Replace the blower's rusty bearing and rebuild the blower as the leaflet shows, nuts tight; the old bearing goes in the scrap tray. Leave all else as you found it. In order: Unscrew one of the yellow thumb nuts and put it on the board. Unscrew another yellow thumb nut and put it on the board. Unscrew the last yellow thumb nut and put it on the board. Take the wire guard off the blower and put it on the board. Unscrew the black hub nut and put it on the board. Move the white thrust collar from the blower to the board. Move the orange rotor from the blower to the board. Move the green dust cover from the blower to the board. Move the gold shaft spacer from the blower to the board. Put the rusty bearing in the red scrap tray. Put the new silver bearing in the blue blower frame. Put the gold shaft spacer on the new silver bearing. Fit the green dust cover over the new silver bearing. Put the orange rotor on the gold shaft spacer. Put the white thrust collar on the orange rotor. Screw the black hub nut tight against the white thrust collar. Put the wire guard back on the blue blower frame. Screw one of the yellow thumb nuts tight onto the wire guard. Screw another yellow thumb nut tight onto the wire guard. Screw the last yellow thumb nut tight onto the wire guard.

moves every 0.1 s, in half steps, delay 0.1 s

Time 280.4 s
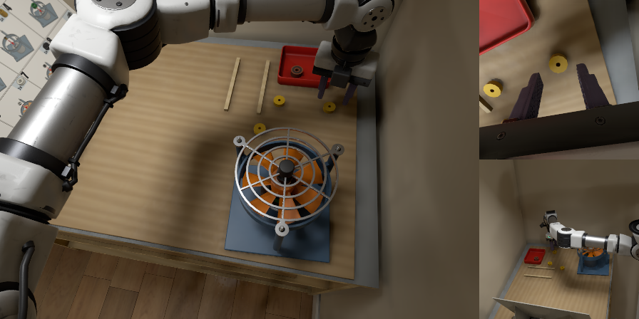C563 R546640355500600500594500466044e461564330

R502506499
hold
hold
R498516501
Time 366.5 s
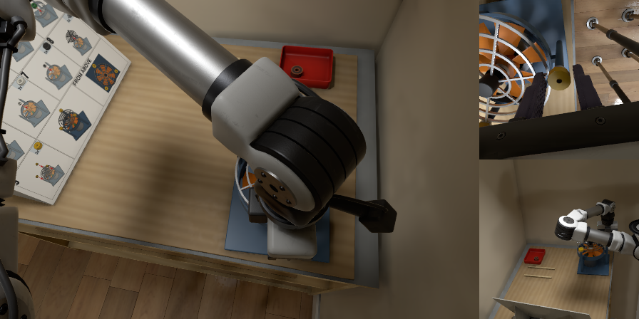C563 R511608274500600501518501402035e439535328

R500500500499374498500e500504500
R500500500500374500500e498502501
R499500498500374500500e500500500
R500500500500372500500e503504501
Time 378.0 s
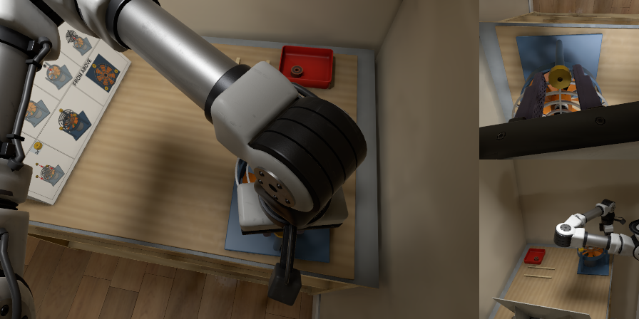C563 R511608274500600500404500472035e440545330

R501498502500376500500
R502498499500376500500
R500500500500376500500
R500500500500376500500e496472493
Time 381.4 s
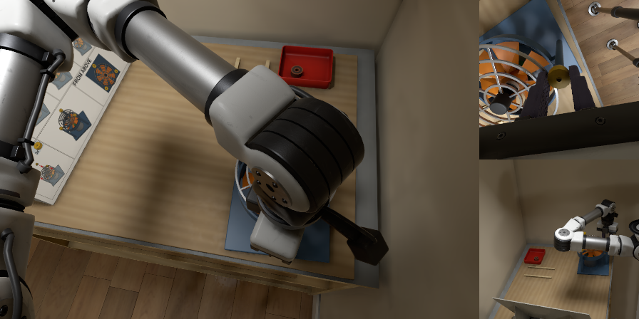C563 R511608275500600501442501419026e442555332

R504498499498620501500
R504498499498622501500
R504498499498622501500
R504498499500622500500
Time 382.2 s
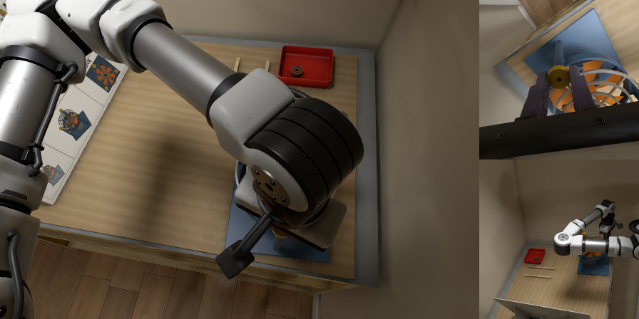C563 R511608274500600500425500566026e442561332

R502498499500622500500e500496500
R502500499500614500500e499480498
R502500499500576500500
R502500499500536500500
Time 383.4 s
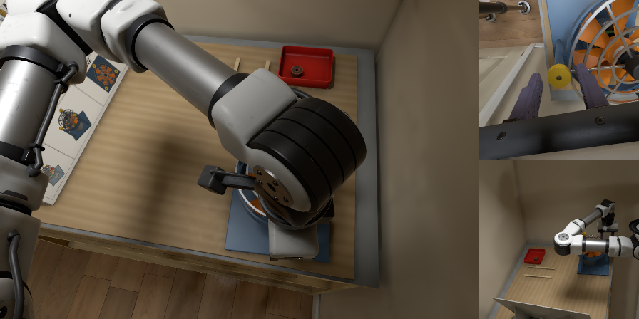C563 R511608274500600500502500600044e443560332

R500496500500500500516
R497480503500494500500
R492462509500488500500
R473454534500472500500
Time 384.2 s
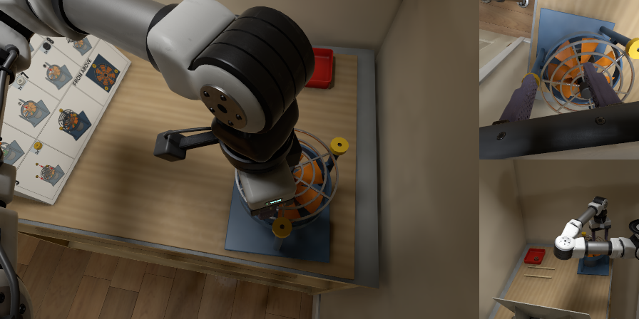C563 R496597293501600500455501589060e417550329

R412482603500428500500
R414484603501428502500
R419486599501432502500
R434490579500446500500
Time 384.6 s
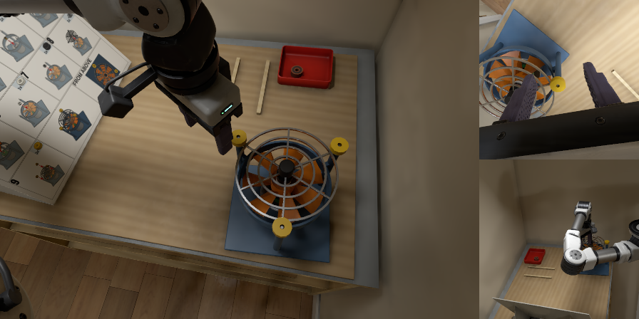C563 R481594311500600500421501561060e392550318

R453494554500462500500
R475496527501480502500
R491498511
hold
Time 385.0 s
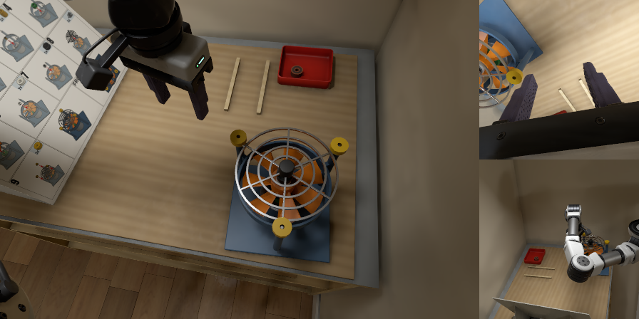C563 R474593319500600500411501546060e386550314

hold
hold
hold
hold
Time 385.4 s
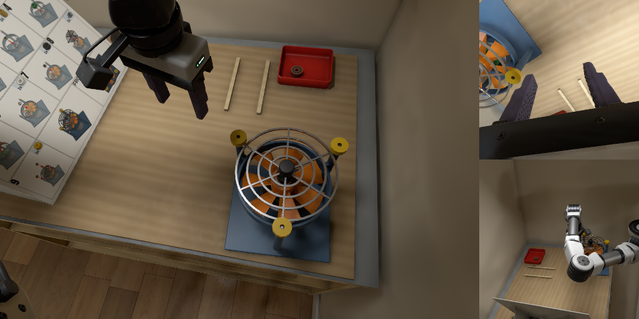C563 R474593319500600500411500546060e386550314

hold
hold
hold
hold
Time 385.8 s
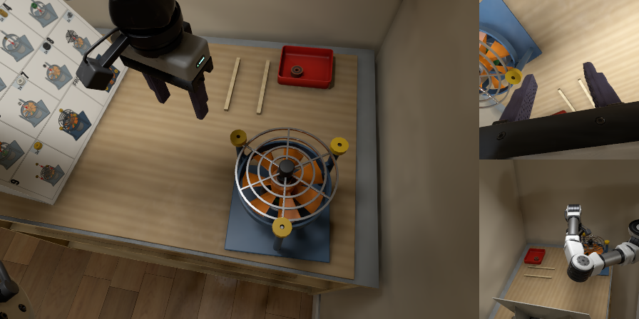C563 R474593319500600500411500547060e386550314

done
